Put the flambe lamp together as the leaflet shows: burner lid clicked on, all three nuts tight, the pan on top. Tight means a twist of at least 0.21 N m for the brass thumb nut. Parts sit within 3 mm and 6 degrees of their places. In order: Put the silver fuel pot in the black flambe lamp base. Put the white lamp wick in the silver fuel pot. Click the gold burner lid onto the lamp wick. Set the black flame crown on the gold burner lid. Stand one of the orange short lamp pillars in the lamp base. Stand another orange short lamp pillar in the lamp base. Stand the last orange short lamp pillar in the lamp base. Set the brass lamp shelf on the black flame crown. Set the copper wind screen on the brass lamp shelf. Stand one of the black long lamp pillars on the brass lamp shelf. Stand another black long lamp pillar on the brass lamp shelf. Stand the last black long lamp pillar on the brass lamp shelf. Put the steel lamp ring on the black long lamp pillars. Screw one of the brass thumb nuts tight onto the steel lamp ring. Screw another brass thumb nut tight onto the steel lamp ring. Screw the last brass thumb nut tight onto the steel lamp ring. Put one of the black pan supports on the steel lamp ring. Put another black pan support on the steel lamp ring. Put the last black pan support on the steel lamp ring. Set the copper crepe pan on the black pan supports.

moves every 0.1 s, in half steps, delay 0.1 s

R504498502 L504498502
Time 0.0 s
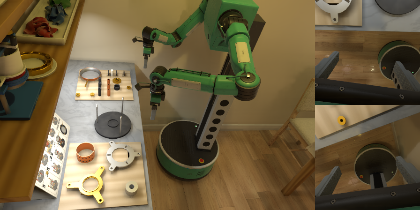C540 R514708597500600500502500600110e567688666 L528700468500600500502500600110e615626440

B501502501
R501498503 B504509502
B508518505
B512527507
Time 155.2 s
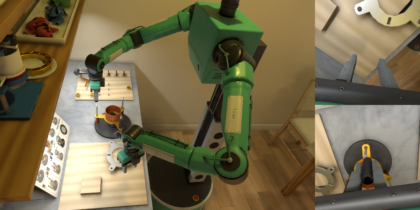C540 R452708488500600500485500599019e494655572 L506726398500600501578500562042e584644355

R504512501
hold
hold
hold
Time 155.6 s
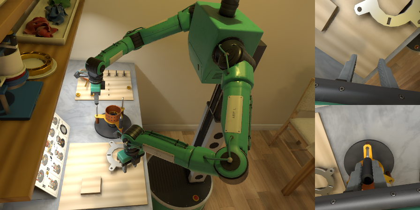C540 R452710488500600500485500599019e494656572 L506726398500600501578500562042e584644355

hold
hold
R502498504
hold
R502498504
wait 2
R502498501500500500504
R502500501
R502502501
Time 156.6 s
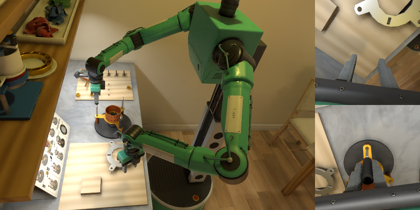C540 R452710488500600500485500599020e494656572 L506726398500600501578500562042e584644355

R502502501
R502502501
R502504501
R503506502
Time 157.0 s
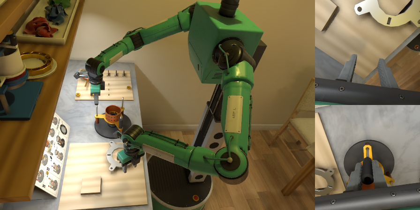C540 R452711488500600500485500599020e494656571 L506726398500600501578500562042e584644355

R503506502
R503506502
R503508502
R503508502
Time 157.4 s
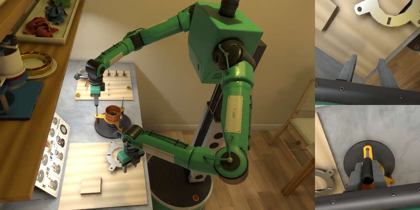C540 R452713488500600500485500599020e495657571 L506726398500600501578500562042e584644355

R503510502
R502514501
R502516501
R502520501e501502496
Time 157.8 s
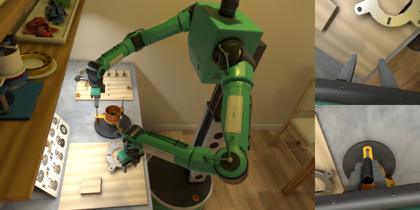C540 R452717488500600501485499599020e496658571 L506726398500600501578500562042e584644355

R502524504
R500526503
R502528501
R502530501499500502500
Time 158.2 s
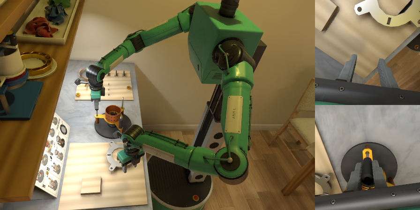C540 R452722488500600501485499599020e496660570 L506726398500600501578500562042e584644355

R500528503
R500526503
R503522502
R503520502
